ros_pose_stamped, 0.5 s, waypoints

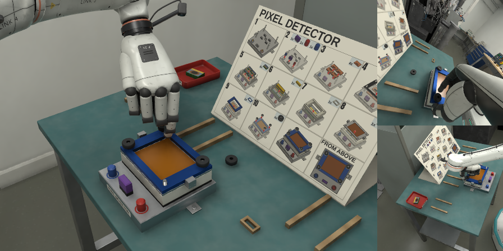R 577 -10 97, 0 0 -100, -50 -87 0, 21, tips 21 37 177, 21 98 178, 9 61 104, -14 58 93, -30 56 82. Base. Camera 68 -517 611, 61 52 -59, 64 -77 -2
pose: {position: {x: 0.5774, y: -0.0095, z: 0.0973}, orientation: {x: -0.966, y: 0.259, z: 0.000, w: 0.001}}
gripper: {position: 0.0214}
thumb: {thumb_x: 0.0208, thumb_y: 0.0367, thumb_z: 0.1765}
index: {index_x: 0.0214, index_y: 0.0975, index_z: 0.1784}
middle: {middle_x: 0.0089, middle_y: 0.0612, middle_z: 0.1039}
ring: {ring_x: -0.0143, ring_y: 0.0575, ring_z: 0.0926}
little: {little_x: -0.0303, little_y: 0.0562, little_z: 0.0818}
base: {forward: 0.0000, left: 0.0000, turn_left: 0.000}

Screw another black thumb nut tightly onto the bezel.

pose: {position: {x: 0.5773, y: -0.0099, z: 0.1015}, orientation: {x: -0.983, y: -0.184, z: -0.001, w: 0.001}}
gripper: {position: 0.0212}
thumb: {thumb_x: 0.0207, thumb_y: 0.0369, thumb_z: 0.1765}
index: {index_x: 0.0212, index_y: 0.0968, index_z: 0.1782}
middle: {middle_x: 0.0088, middle_y: 0.0623, middle_z: 0.1051}
ring: {ring_x: -0.0143, ring_y: 0.0573, ring_z: 0.0938}
little: {little_x: -0.0296, little_y: 0.0551, little_z: 0.0845}
base: {forward: 0.0001, left: 0.0001, turn_left: 0.000}
